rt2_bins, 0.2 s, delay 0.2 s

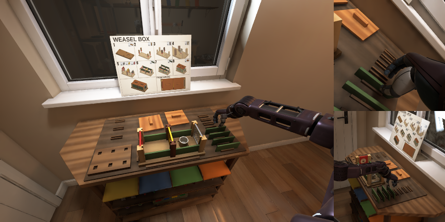R 533 -390 83, -1 0 -100, 100 -2 -1, 22, tips 12 22 105, 20 57 106, 6 57 106, -8 34 55, -18 33 50. Base. Head -12 36. Camera 137 -22 510, 79 -17 -59, -21 -98 0

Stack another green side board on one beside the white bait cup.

0 128 128 128 128 128 128 184 128 128 128 128 128 128 128 128 128 128 128 128 128 128 128 128 128 128 128 128
